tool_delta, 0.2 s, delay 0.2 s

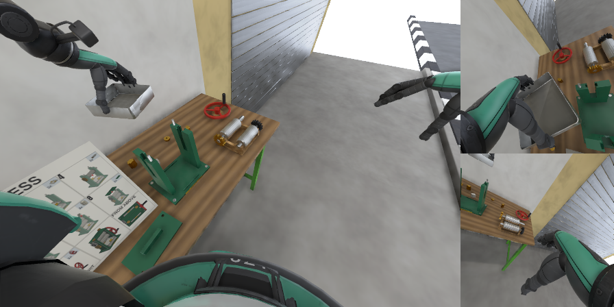R 412 232 301, -18 97 15, -54 -23 81, 96, tips 15 -12 123, 21 106 124, 4 106 125, -13 107 122, -28 104 102. L -317 236 410, -1 100 0, -12 0 -99, 96, tips 15 20 118, 21 -116 117, 4 -116 120, -12 -116 116, -28 -109 99. Base. Head 10 48. Camera 573, -1 77 64, 100 1 0

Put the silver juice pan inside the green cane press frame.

R500499500500500500500t500500500i500500500 L590513497501499511500t499475506i499510505m501510502r501506502l500500500 B500500500
